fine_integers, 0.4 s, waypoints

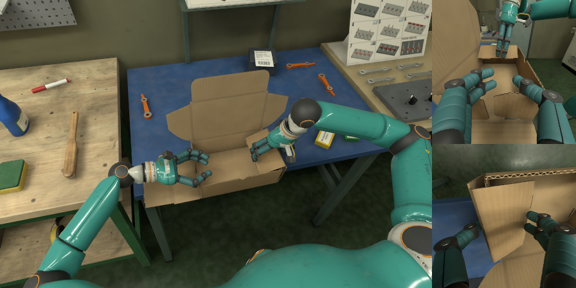R 482 -116 921, 22 15 -96, -2 99 15, 71, tips 0 -44 145, 12 46 147, -12 43 146. L 468 90 936, 2 -99 -17, -100 -1 -6, 29, tips 0 23 144, 12 -25 146, -12 -20 145. Base. Camera 24 181 1608, 60 -17 -78, -23 -97 3
48188,-11638,92071,-2,29125,2269,7101,0,-4367,14533,1152,4587,14674,-1152,4299,14631,46805,9000,93625,13199,-13702,11743,2850,0,2319,14408,1151,-2464,14575,-1151,-2019,14541,0,0,0

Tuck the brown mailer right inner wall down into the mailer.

48284,-11600,92011,-8,29133,2257,6617,0,-3867,14533,1151,4164,14670,-1152,3799,14631,46913,9049,92923,13180,-13666,11732,3734,0,2775,14520,1152,-2664,14675,-1151,-2719,14641,-4,-4,4
